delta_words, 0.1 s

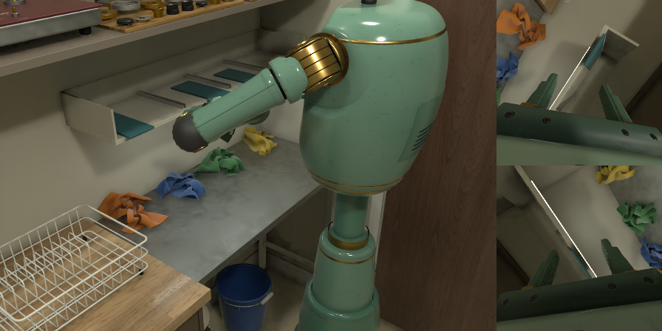R 191 639 1805, -55 36 75, -1 90 -44, 70. L -170 599 1372, -87 36 34, -42 -90 -12, 70. Base. Camera 1919, 0 48 88, 100 1 0

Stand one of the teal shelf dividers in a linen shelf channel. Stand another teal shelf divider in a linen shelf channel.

R left 8 up 28 away 13 tipaway 7 ccw 5 tipleft 1 close 3 L left 21 up 18 near 12 tipnear 1 cw 5 tipleft 7 close 3 B500500500
